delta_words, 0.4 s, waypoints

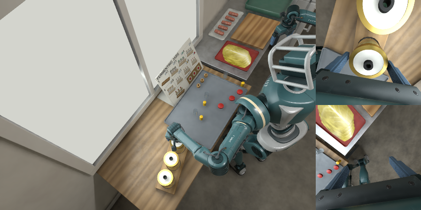R 618 1115 1030, 0 100 0, 94 0 34, 110. L -88 1262 430, 0 100 0, -94 0 34, 101. Base. Camera 1400, -14 87 48, 99 16 0

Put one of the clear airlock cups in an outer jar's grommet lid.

R right 0 L up 14 away 4 B500500500
